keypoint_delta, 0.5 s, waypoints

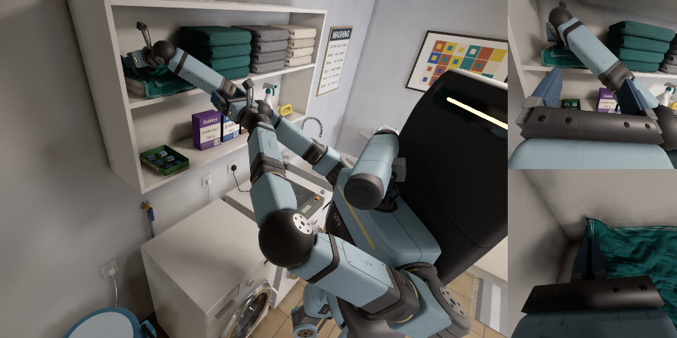R -439 239 1036, -85 32 42, 44 0 90, 4. L -66 281 859, -63 -26 73, 74 5 67, 90. Camera 1203, 4 55 84, 100 -8 0

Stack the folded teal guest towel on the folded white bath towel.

R495503499500494505496494497 L500500500
